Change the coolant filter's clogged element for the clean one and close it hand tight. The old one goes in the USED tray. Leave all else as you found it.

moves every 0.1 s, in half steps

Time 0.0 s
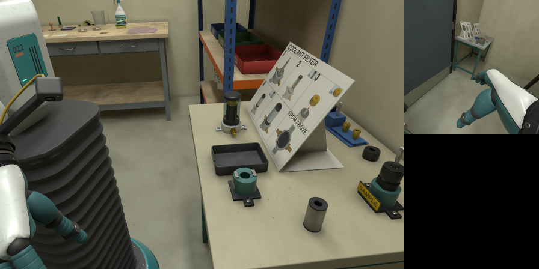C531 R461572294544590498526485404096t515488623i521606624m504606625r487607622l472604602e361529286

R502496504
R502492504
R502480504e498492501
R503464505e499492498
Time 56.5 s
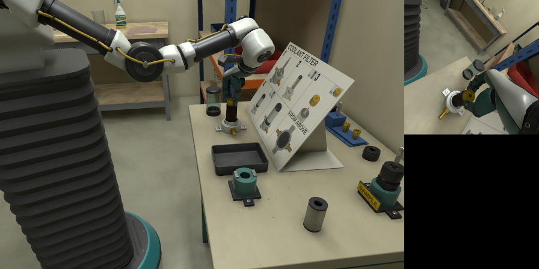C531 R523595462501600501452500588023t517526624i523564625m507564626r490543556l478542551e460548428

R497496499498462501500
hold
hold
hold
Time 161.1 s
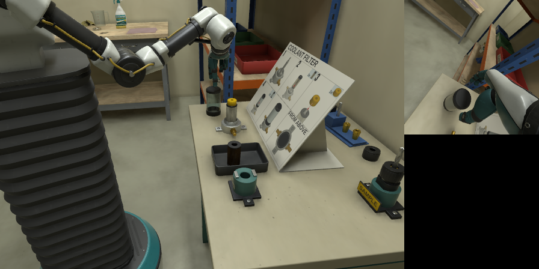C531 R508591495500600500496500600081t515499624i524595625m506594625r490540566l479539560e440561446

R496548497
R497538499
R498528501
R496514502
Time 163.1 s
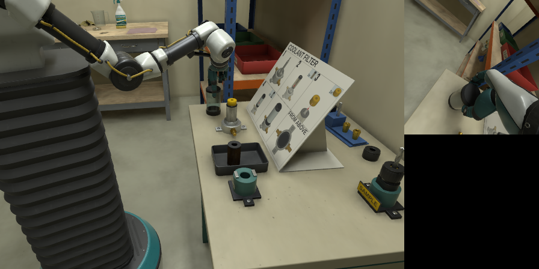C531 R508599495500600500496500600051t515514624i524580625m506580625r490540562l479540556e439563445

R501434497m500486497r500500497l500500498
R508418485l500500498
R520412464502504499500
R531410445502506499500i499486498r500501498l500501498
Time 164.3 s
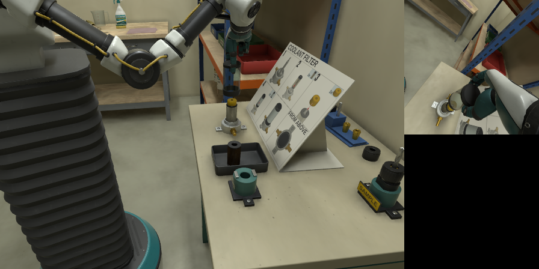C531 R522567464500600501500499600051t515514624i524579625m506579625r490542556l478542551e457554423

R502498486
hold
hold
hold
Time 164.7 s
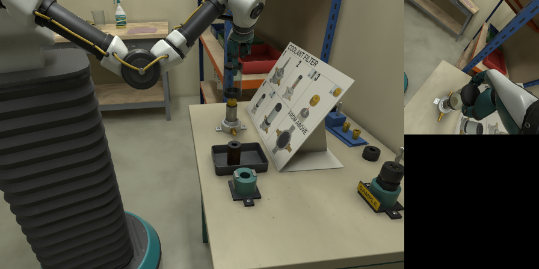C531 R523567462500600500500500600051t515514624i524579625m506579625r489542556l478542551e457554421

hold
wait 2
R496520500500494500500
R495544498500486500500
R495562498499476503500
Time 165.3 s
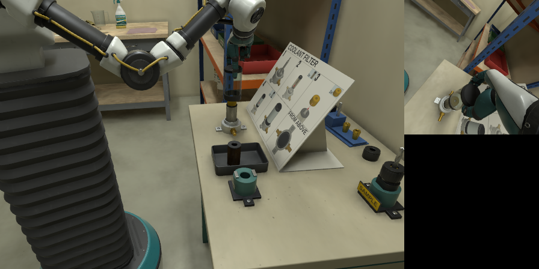C531 R523572462500600500496500600051t515514624i524579625m506579625r489542556l478542551e457554421

R496560500500468500500
R496556502500464500500
R496550502500464500500
R498542501500468500500
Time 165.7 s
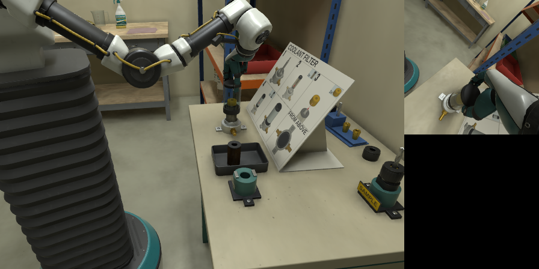C531 R523584461499600500473500596051t515514624i524579625m506579625r489542556l478542551e458553423

R496532502499472498500
R496518502499482498500
hold
hold
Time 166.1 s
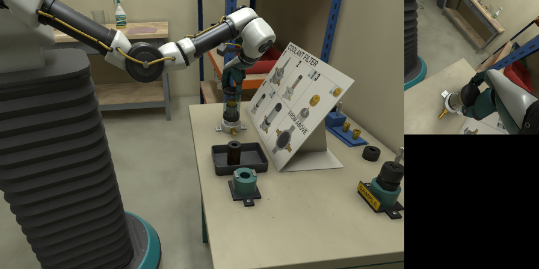C531 R523589462499600499461500592051t515514624i524579625m506579625r489542556l478542551e459550426

hold
R497496499
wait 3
R496496502
R497498504
R497500504
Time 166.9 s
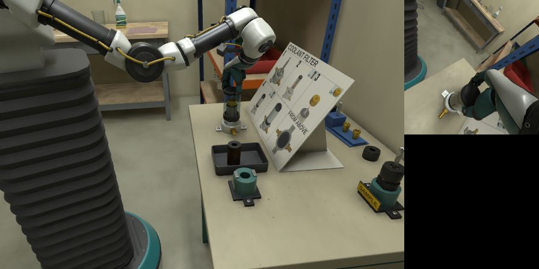C531 R523589461500600499461500592051t515514624i524579625m506579625r489542556l478542551e459550426

R496502502
R496504502
R496506500
hold
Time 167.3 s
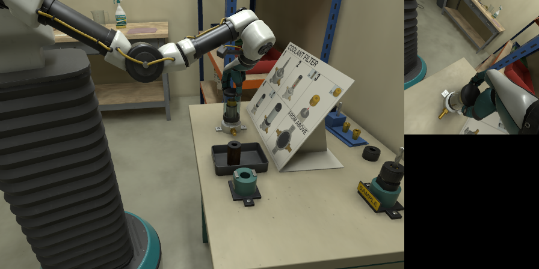C531 R523590462500600499461500592051t515514624i524579625m506579625r489542556l478542551e459551426

R496500500
R498500501
R498502501
R496500502
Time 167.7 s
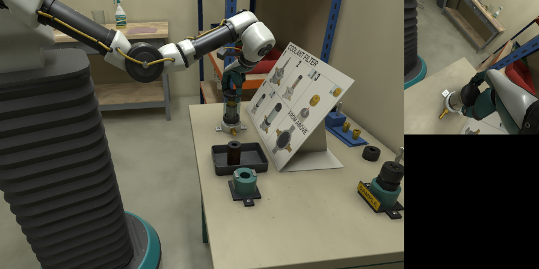C531 R523591462500600499461500592051t515514624i524579625m506580625r489542556l478542551e459551426

hold
hold
hold
hold
R497496499502522499500
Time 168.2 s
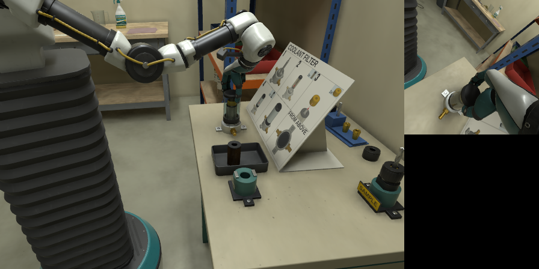C531 R523591462500600499461500592051t515514624i524580625m506580625r489542556l478542551e459551426

R498496501502548499500
R498498501499580498500
R498498501499600498500
R498498501499612498500
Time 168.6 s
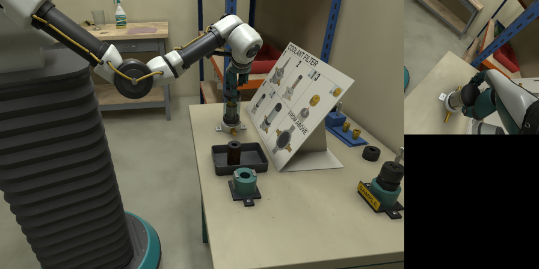C531 R523592462500600499506501600051t514514624i524580625m507580625r489542556l478542551e450562420

R499498503502616499500
R499498503500618500500
R499498503500618500500
R499498503499618498500
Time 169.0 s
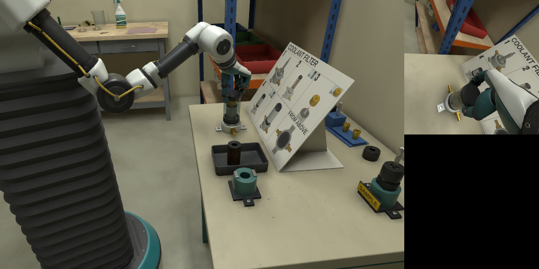C531 R523592462500600500574500567051t515514624i525579625m507580625r489542556l478542551e435572425

R499498503499616498500
R499498503497616499500
R499498503498616501500
R499498503498618501500m499488498
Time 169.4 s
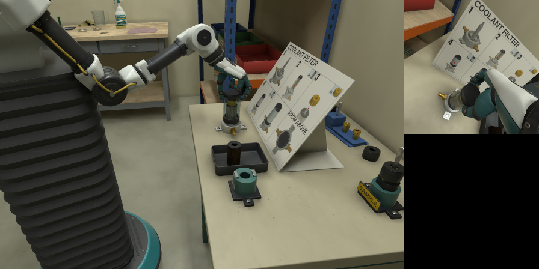C531 R523592462500600501600500496051t514514624i524579625m507579625r489542556l478542551e427572441

R499498503498618501500
R499498503498618501500
R499498503498618501500
R498498501498616501500t504527494
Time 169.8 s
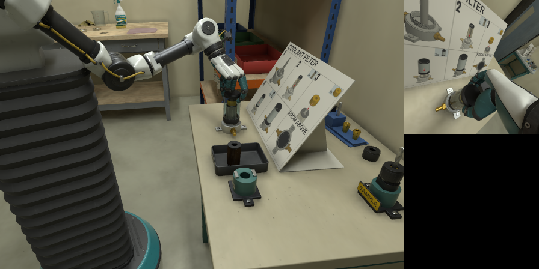C531 R523592462500600501568500427051t513514624i524579625m506580626r489542556l478542551e433563451

R498498501498610501500
R498496501498574501500
hold
hold
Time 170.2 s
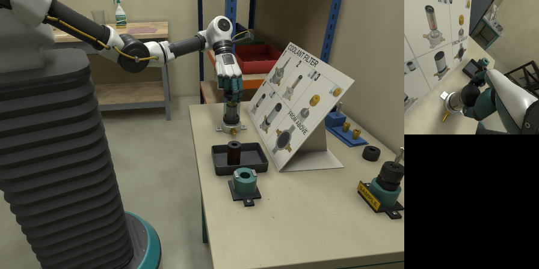C531 R523592462501600499522499403051t513514624i524579625m506580626r489542556l478542551e443552455

hold
R498496501501496502500t504521497i499489499m500490498
R498496501501488502500t501507500i500496500m500497500
R498496501501470502500t499499500i500501500m500501500
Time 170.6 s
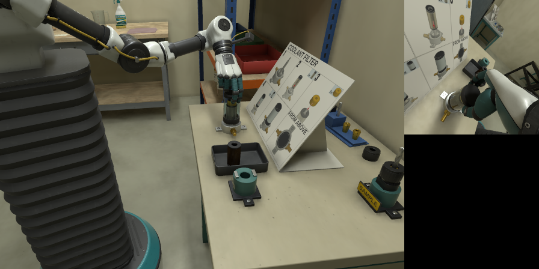C531 R523592462501600500525500403052t514513624i524579626m505580626r489542556l478542551e443553455

R498496501500450500500t499497500i500503500m500503500
R496496502500420500500t500496500i500505500m500505500
R496498502500398500500t501493500i500508500m501508500r500499502l501498503
R494498501500384500500t501495500i500505500m501505500r500498506l500499503
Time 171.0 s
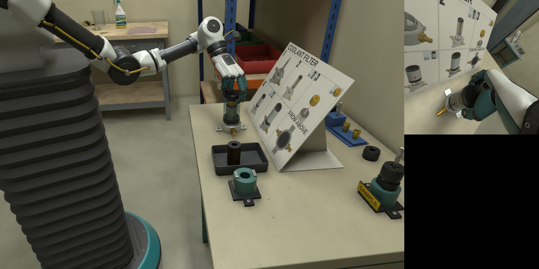C531 R523592462500600500567500425063t514508624i524585626m506585626r490542557l478541552e434562452

R496496500500382500500t501498500r500500505l500498505
R497496499499382498500r500500503l500499503
R500496500499382498500r500500502
R498498501500382500500m500500499r500500502l501500502
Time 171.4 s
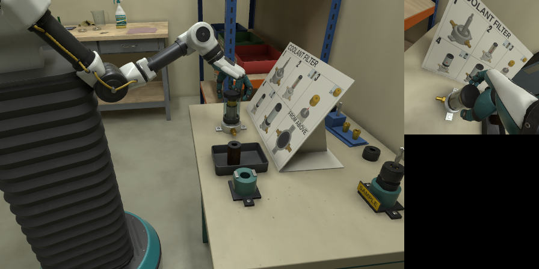C531 R523591462500600500600500495067t514506624i524587626m506588626r490541562l478540556e427571441

R496498502500382500500r500500502
R496498502500382500500r500500502
R496498502500382500500r500500502l500500502
R498496501501382502500
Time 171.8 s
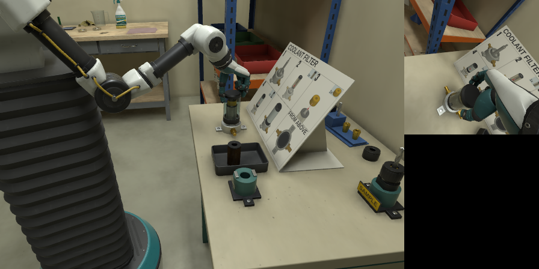C531 R523592462501600499575500566067t514506624i524587626m506588625r490541565l478539558e435572426

R498496501501380502500r500499501
R498496501502380504500
R496496502502384504500
R496494500501388502500
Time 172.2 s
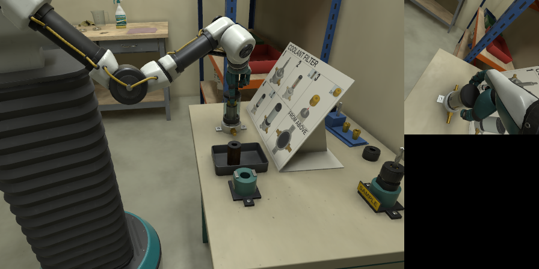C531 R523592462501600499505501600067t514506624i524587626m506588625r490540566l478539560e450562421

R496494500501396502500
R496494500501422502500
R496494502501458502500
R496496500
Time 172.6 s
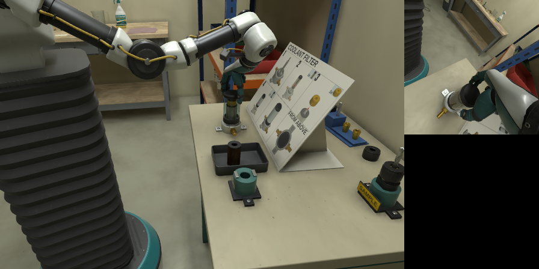C531 R523592462500600500454500589067t514506624i524587626m506588625r490540566l478539560e460548427

hold
hold
R496496500500506500500t501507500i500494500m500493500
R496496502500512500500t501512500i500489500m500488500
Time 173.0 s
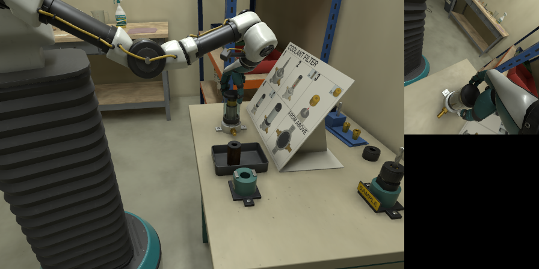C531 R523591462500600500454500589064t515507625i524586626m506586625r490540566l478539560e460549427

R496498500500530500500t500511500i500489500m500488500
R497498499500550500500t500501500i500498500m500497500
R497498499497580499500t501509499i499497499m500498499r500500499l501500499
R497498499497602499500t502520497i498493499m500493498r500500497l501500497
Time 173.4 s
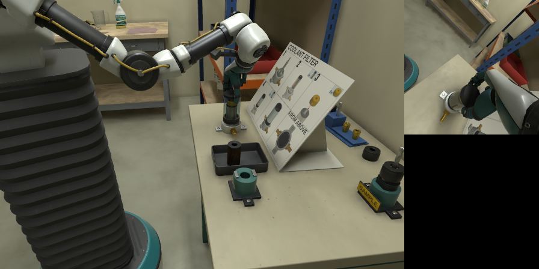C531 R523591462500600500484500599053t515512625i524580626m507580625r490540566l478539559e454557422

R496498500500616500500t503526495i498488498m499488497
R496498502502618499500r500500497l501500497
R496498502502618499500t503526495i499484498m500485497r500500497
R497498504499620498500l501500498
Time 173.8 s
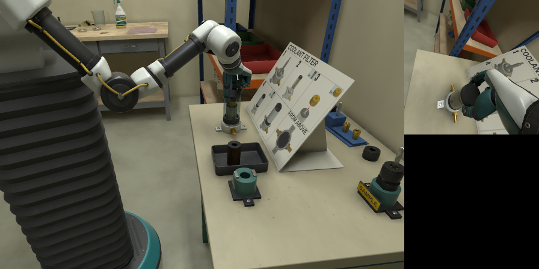C531 R523592462500600500557500582051t515514624i524580625m506580625r490540562l479540556e439570422

R499498503497618499500r500500497l500500498
R496498502497618499500
R496498502499618498500i498486498r500501497l500500498
R496498502497618499500
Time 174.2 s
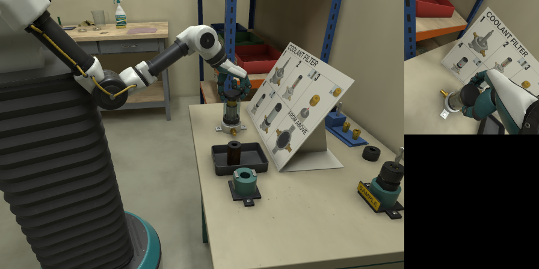C531 R523592462500600501598500517051t515514624i525579626m507579625r490540559l479540553e428573437

R498498501498620501500r500501498l500501498
R498498501498618501500
R499498503498620501500
R497498504498618501500m499487497r500502499l500501499
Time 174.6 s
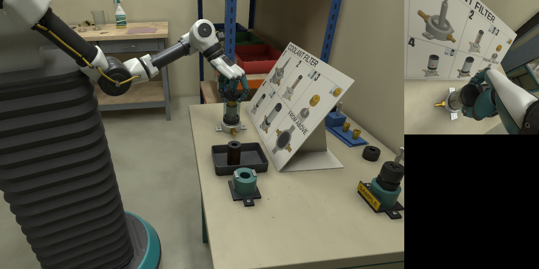C531 R523592462500600501582501442051t515513624i525579626m507579625r490541557l478541552e430566449

R499498503498620501500
R498498501498612501500
R498498501498576501500
Rt505527495
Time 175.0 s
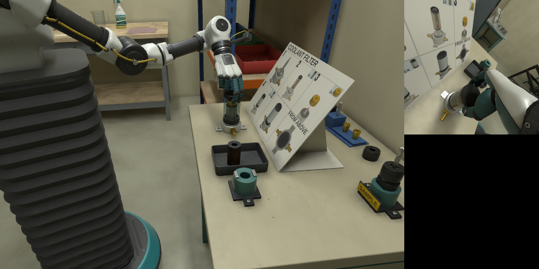C531 R523592462501600500525500403051t513514624i524579626m506579625r490543556l478541551e443553455

hold
hold
hold
R498498501498496501500t502514498i499493499m500493498
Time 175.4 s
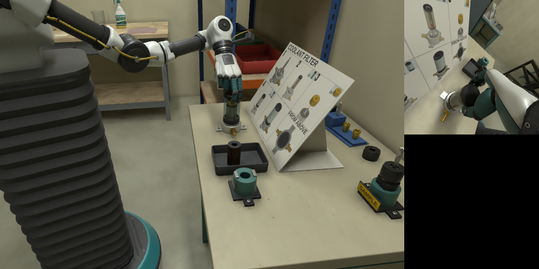C531 R523592462501600500522500402051t515514624i524579626m506579625r490543556l478541551e443552455

R498498501498488501500t499500500i500500501m500500501
R498498501500470500500t500498500i500502500m500502500
R498498501501450502500t500497500i500504500m500504500
R496498502500422500500t500493500i500508500m500508500r500499502l500499501
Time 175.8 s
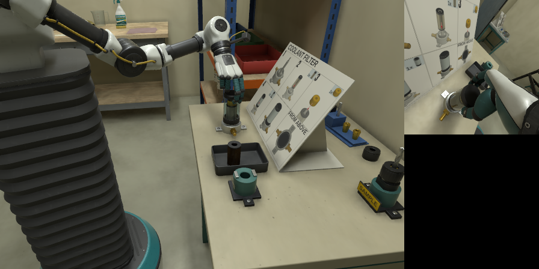C531 R523592462500600500539500408056t515510624i524581626m505581625r490543556l478541551e440556454

R496496502500398500500t500493500i500506500m501507500r500497503l501497503
R494496501500384500500t500497500m501504500r500498506l501498505
R496496500499380498500r500499504
R496498500499382498500r500500503
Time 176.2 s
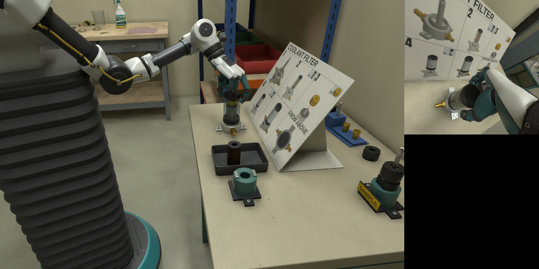C531 R523592462499600500590501456068t515505624i524587626m506588626r490540561l479539555e428568447

R497498499499380498500t500501500r500500502l500501503
R498496501500382500500r500500502
R498496501500380500500r500500502l500500502
R499496503500382500500r500500502l500500501
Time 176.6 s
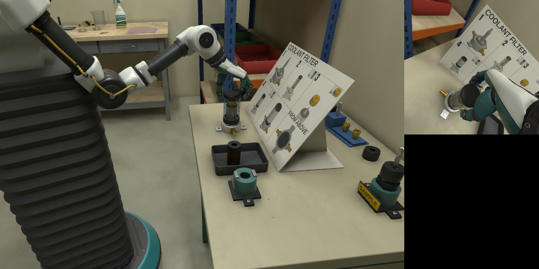C531 R523592462500600499594500533067t514506624i524587626m506588626r490540564l478540558e429573434

R498496501501382502500r500500502
R498496501501380502500l501500501
R496496502501382502500
R496496502501380502500
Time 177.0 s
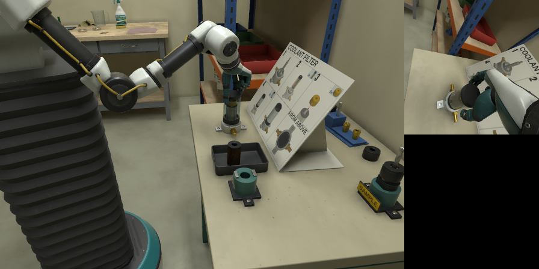C531 R523592462501600499543501590067t514506624i524587626m506588626r490540566l479539559e442568421

R498496501502382504500
R497496499502388504500
R497494499501396502500
R496492500501422502500
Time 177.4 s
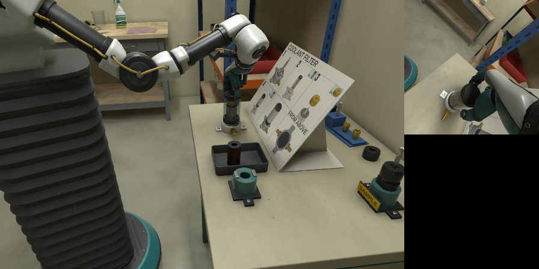C531 R523592462500600500471501596067t514506624i524587626m506588626r490540566l479539559e456554424

R495492503501458502500
hold
hold
hold
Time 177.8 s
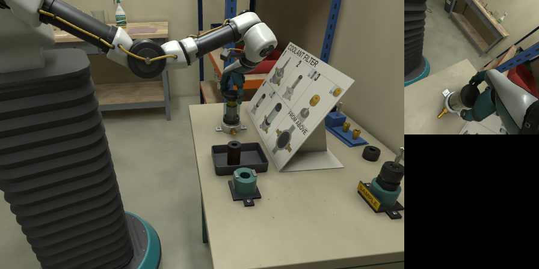C531 R523592462500600500454500589067t514506624i524587626m506588626r490540566l479539559e460548427

R497498499499506498500t501507500i500495500m500493500
R498498501499512498500t501512500i500490500m500488500
R498498501499530498500t500512500i500490500m500488500
R498496501500550500500t500505500m500499500
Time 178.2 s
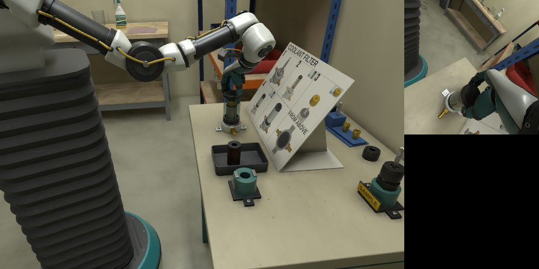C531 R523592462500600500461500592053t515512625i524580626m507580626r490540566l479539559e458551426

R497498499500580500500t500509499i499498499m499496498r500500499l500500499
R497498499500602500500t501519497i498494499m499491497r500500497l500500497
R497498499500614500500t502526495i498489498m499487496
R496496502502616499500t502524496r500500497l500500497
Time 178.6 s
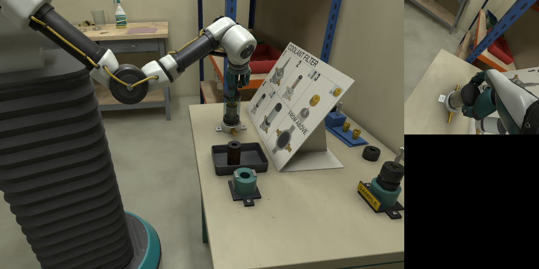C531 R523592462500600499522501598051t515515624i524581625m506581625r490540563l479540557e446565419

R497496504501618497500t502526495i499485498m500484497r500500497
R499496503499618498500l501501498
R498496501500618500500r500500497l501501498
R498496501500620500500
